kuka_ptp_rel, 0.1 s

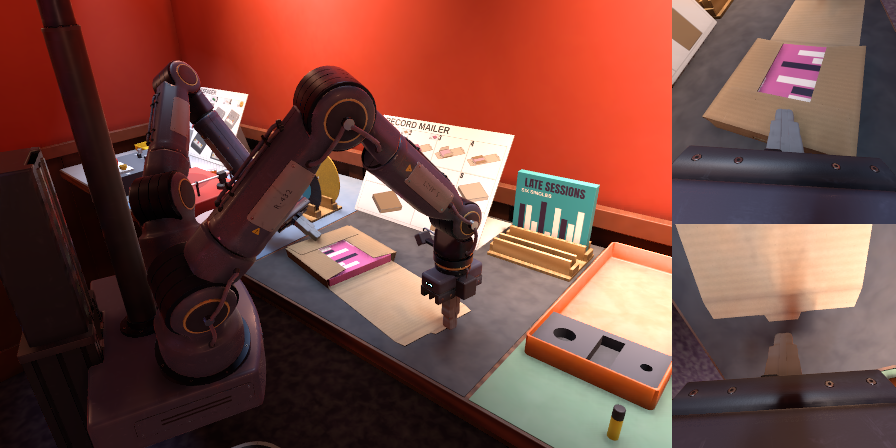R joints -7 41 -15 94 -14 45 86, 505 -243 35, 0 0 -100, 99 17 0, 0. L joints 59 36 27 125 60 30 12, 410 212 45, 47 -70 -54, -88 -43 -20, 0. Torso joints 530. Base. Camera 27 -864 623, 34 83 -43, 91 -41 -6

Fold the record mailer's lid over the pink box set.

R: PTP_REL {A1 0.05, A2 0.54, A3 -0.05, A4 0.15, A5 0.02, A6 -0.68, A7 0.11}
